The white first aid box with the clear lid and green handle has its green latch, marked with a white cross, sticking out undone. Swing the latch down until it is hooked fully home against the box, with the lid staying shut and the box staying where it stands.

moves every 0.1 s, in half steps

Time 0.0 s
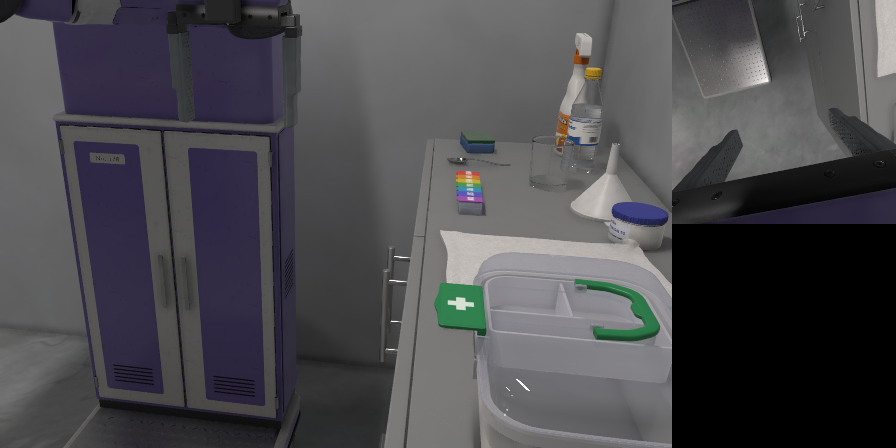C522 R470540433500600500599500484110e467509510

R497498501500500500460
R504498493500494500460e502490501
R513500482498486499460e502466501
R522504469497476501460e504446498
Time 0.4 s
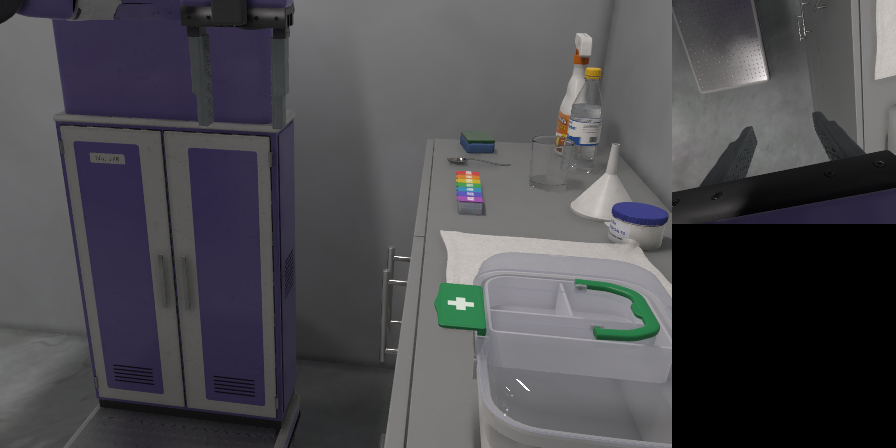C522 R472540431500600499600500491061e467506510

R530504460496468500460e505436491
R533506454494464499460e504434489
R536506454492464498467e508460482
R537504452490464497500e512488479
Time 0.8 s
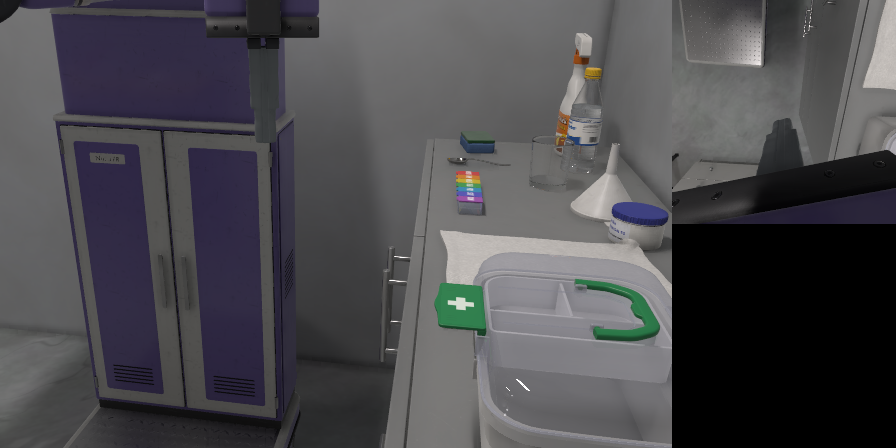C522 R480542420501600496598500518000e469494506

R535504451489464496500
R536506454489464496500
R535506455489464496500
R536506454490464494500
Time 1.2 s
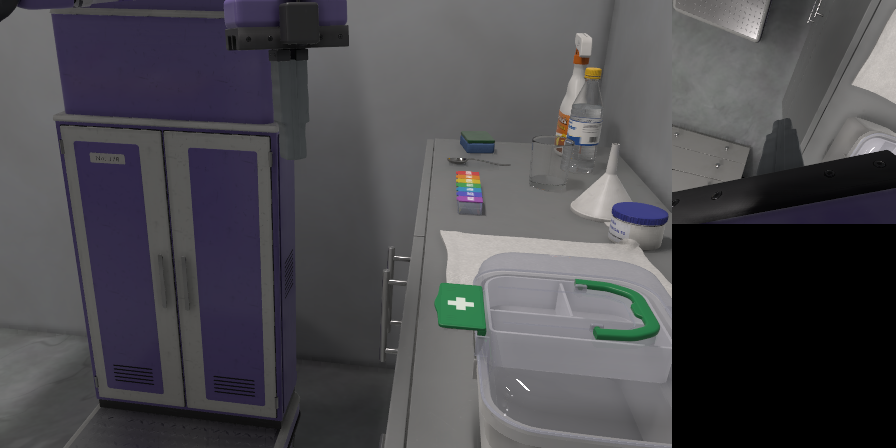C522 R488544410505599489590500544000e472495501

R536504454490464494500
R536504454489464491500e511502476
R537504455489464491500e511498472
R536504456490466490500e511500472
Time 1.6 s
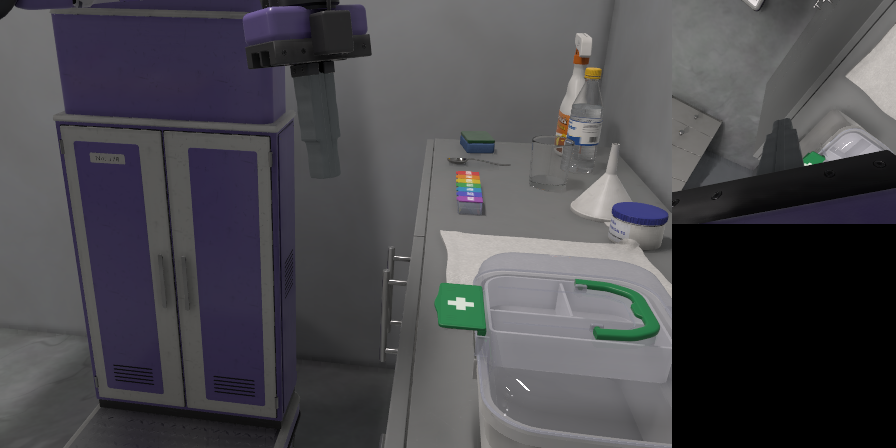C522 R495545401513598484577500564000e475495494

R537504455490466490500e511502472
R537504455491466488500
R539504456491466488500
R539504456490466485500
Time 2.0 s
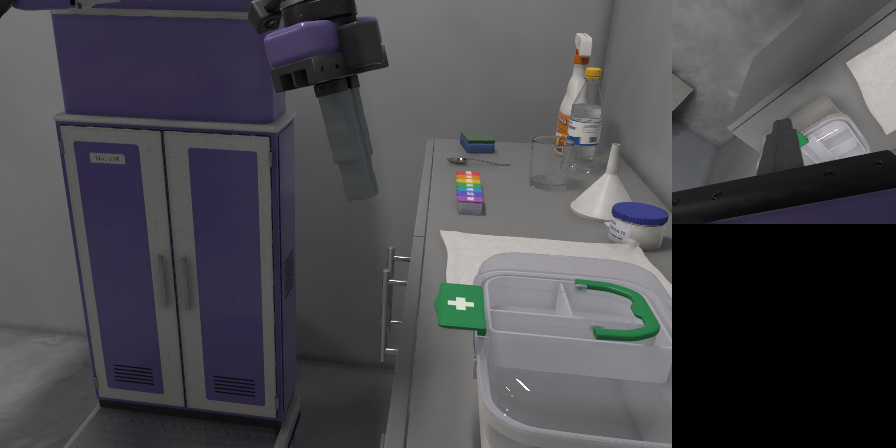C522 R505547389527595483555500584000e477496486

R539504456490466485500
R539502456493466484500
R541502457495466485500e511490444
R537502459495468485500
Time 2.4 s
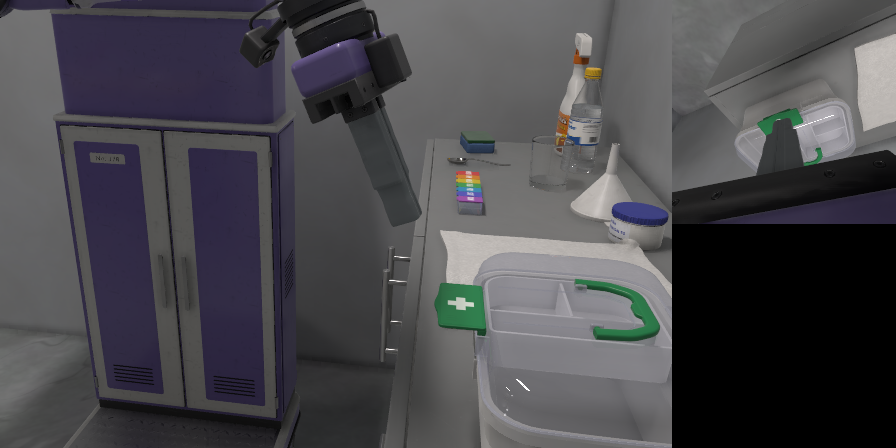C522 R514548379541590487531500595000e480495475

R532500463496474486500
R525500473498480487500
R518500480499484490500
R510498490499490495500
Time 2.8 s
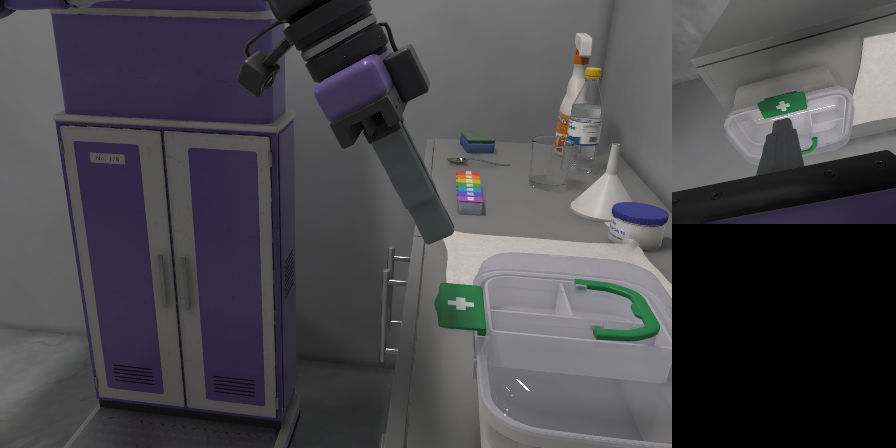C522 R520549374549587492517500599000e481495465

hold
hold
R497498501
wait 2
R496496502
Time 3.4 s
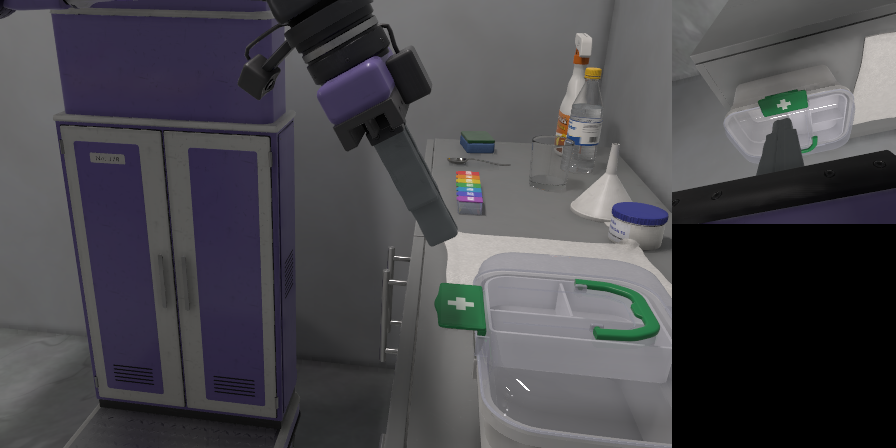C522 R520549373549587492517500599000e481495464

hold
R497496501
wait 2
R496514502
R496534502
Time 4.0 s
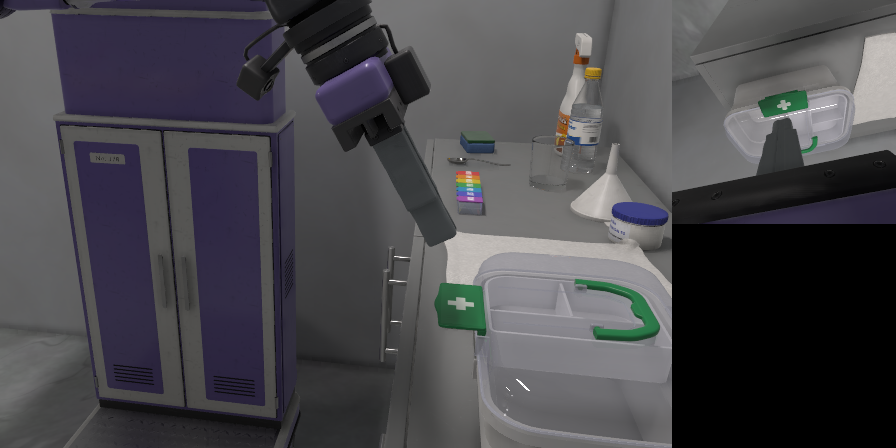C522 R520550374549587492517500599000e481496464

R496548502e501524503
R496554502
R496548502
R496538502
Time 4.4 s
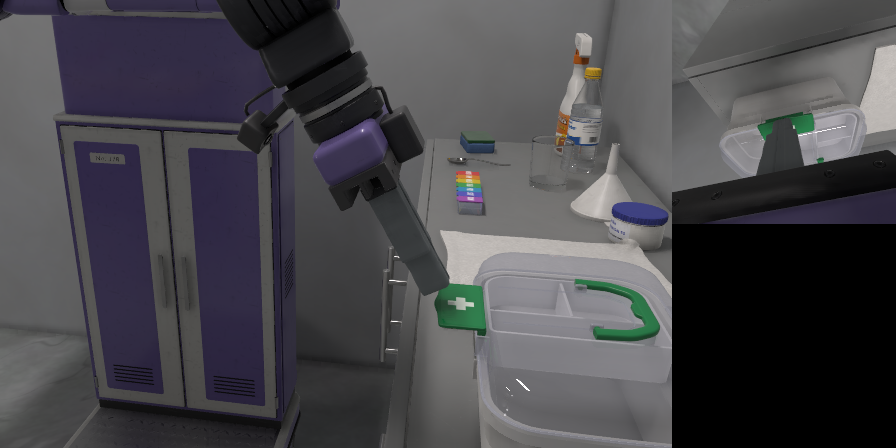C522 R519562374549587492517500599000e481502465

R497530501
R497528501
R497526501
R500520500e499510502
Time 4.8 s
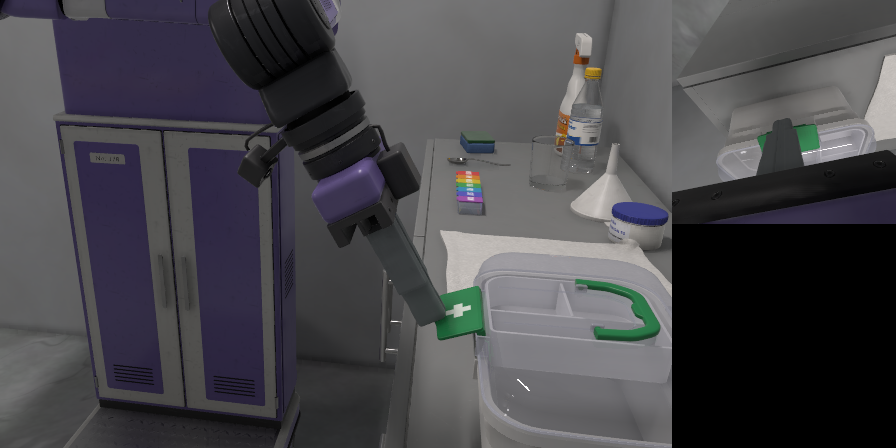C522 R519569374549587492517500599000e481507465

R504518500e500502496
R509518500e500504496
R510514499e499512497
R512508500e499510497
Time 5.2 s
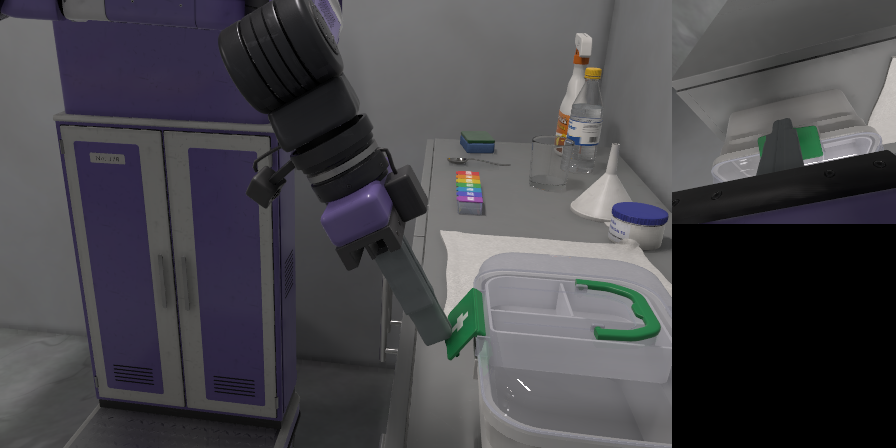C522 R521573374549587492517500599000e481508464

R512506500
R510504499
R508500498
R507500499
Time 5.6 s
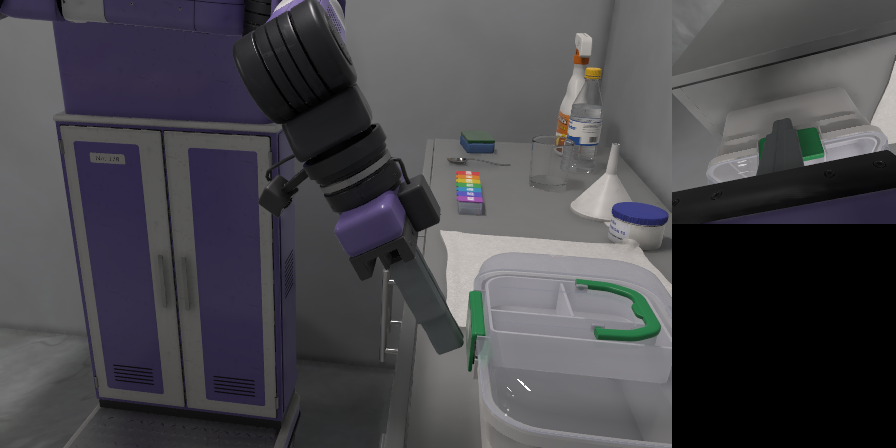C522 R524575373549587492517500599000e481509463

hold
hold
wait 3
R497494501
hold
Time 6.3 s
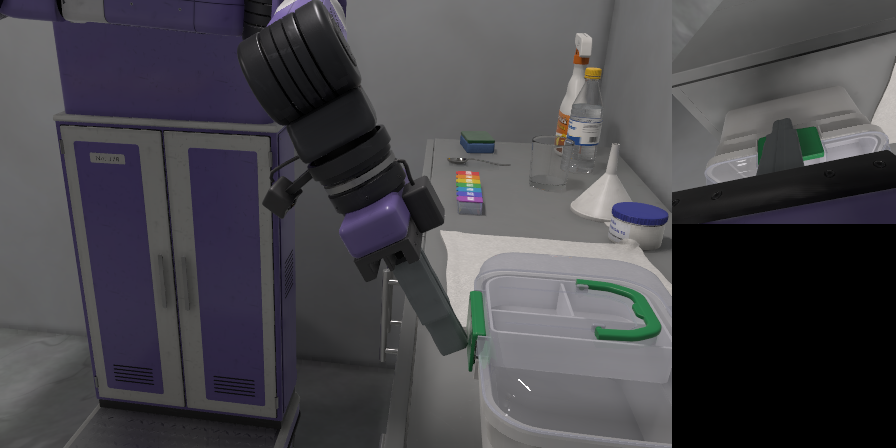C522 R524575373549587492517500599000e481510463

hold
hold
R479492504500500500540
R455486507500500500540
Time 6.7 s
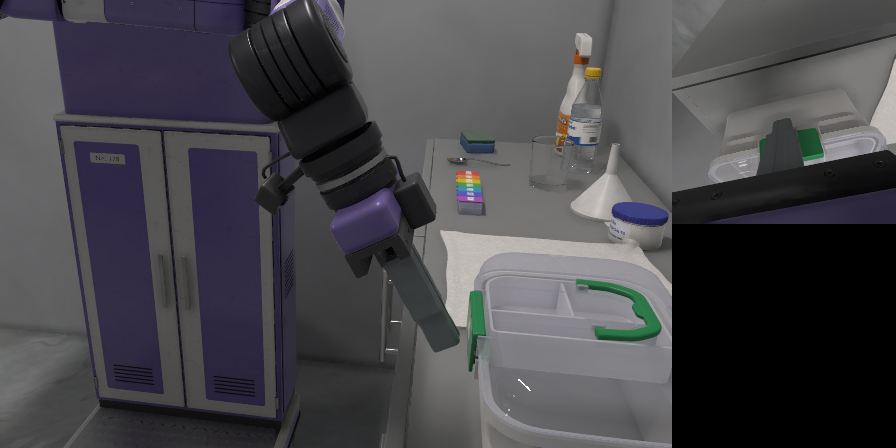C522 R521574374549587492517500599000e481509464

R431472512500500500540e500486516
R416458514500500500540e501474514
R414444513500500500540e501470510
R422438511500500500540e501470503
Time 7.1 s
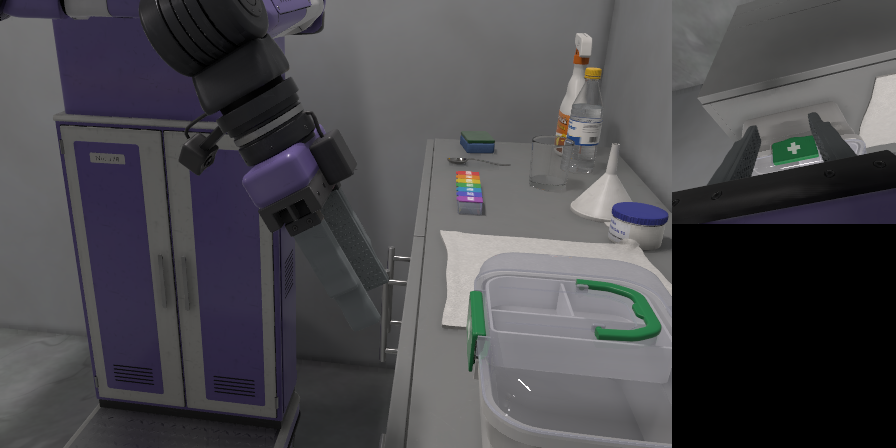C522 R504564376550586491517500599072e481505467

R441444510502498501540
R461456508502498501529
R479476504
R492490502
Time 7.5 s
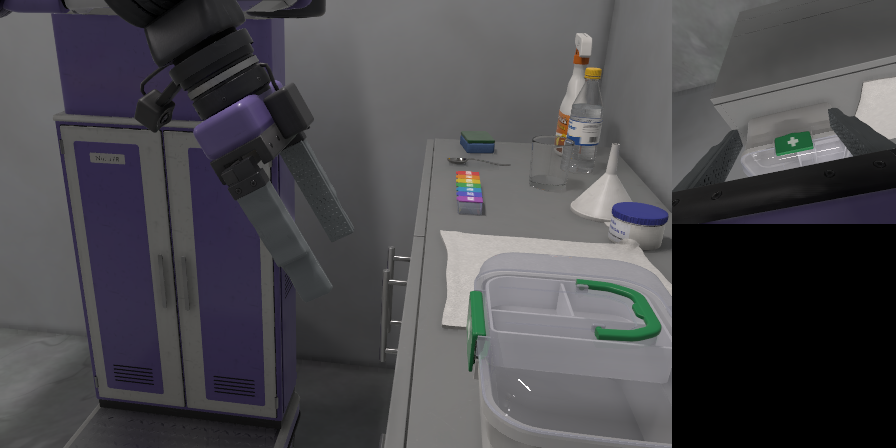C522 R497557378550586492516500599110e481501467

hold
hold
hold
hold
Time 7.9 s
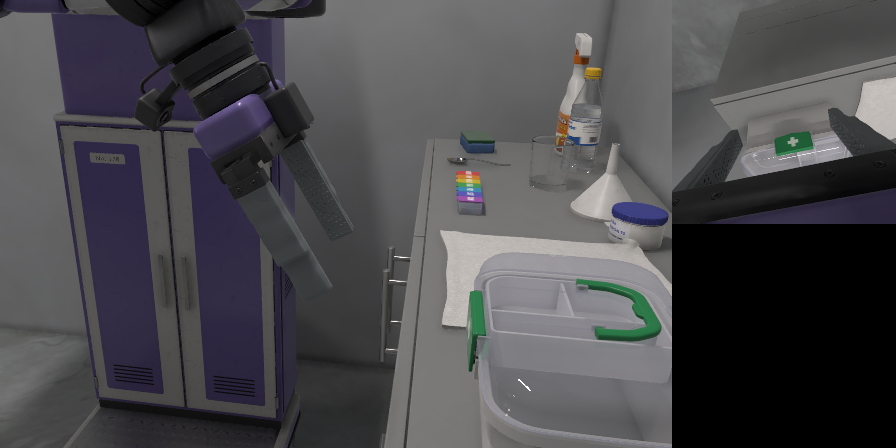C522 R497557378549587492516500599110e481501466

hold
hold
hold
hold
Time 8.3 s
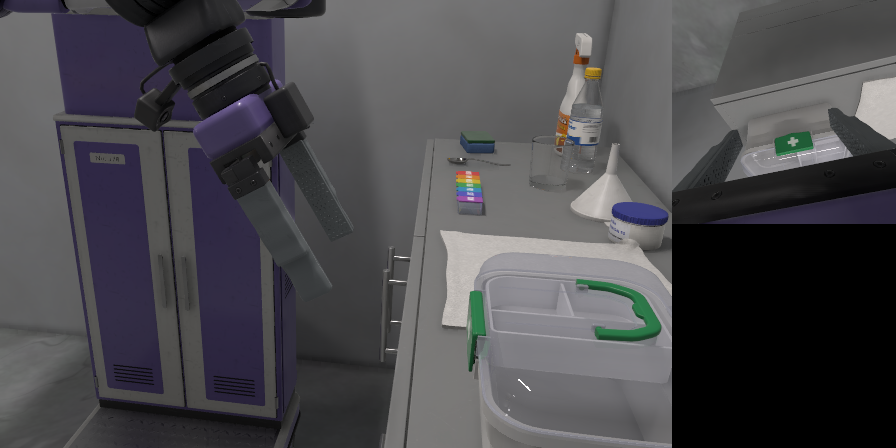C522 R497557378549587492516500599110e481501466

done
